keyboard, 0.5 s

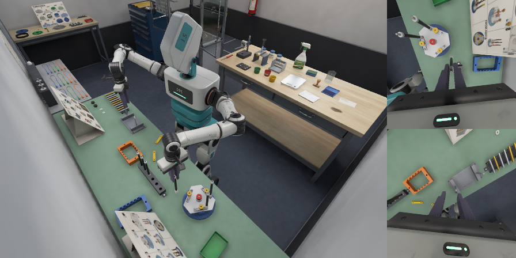R -443 824 1055, 0 100 0, 2 0 100, 37. L -90 847 513, -1 100 0, -78 -1 -63, 14. Base. Camera 1935, 0 71 70, 100 0 0

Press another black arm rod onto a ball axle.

L> d83 r1 s63 q13 x14
